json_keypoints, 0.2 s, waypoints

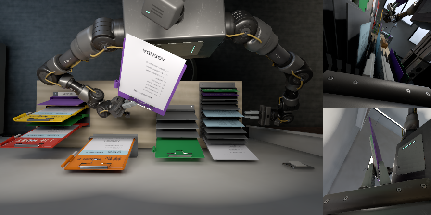R 326 -183 1191, -9 78 62, -73 38 -57, 12. L 418 417 917, -8 -99 -7, -96 6 26, 14. Base. Camera 391 -56 2106, -4 -1 -100, 6 100 -1
{"right": {"points": [336.0, -275.8, 1116.3, 337.3, -188.6, 1200.2, 314.2, -176.5, 1182.0]}, "left": {"points": [428.1, 536.2, 924.8, 402.0, 417.9, 921.4, 434.8, 415.8, 912.7]}, "base": [0.0, 0.0, 0.000]}

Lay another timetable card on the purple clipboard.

{"right": {"points": [335.3, -275.2, 1116.4, 332.9, -186.3, 1197.5, 318.1, -178.5, 1186.1]}, "left": {"points": [427.3, 521.3, 924.7, 401.2, 403.0, 921.3, 434.0, 400.9, 912.5]}, "base": [0.1, 0.0, 0.000]}
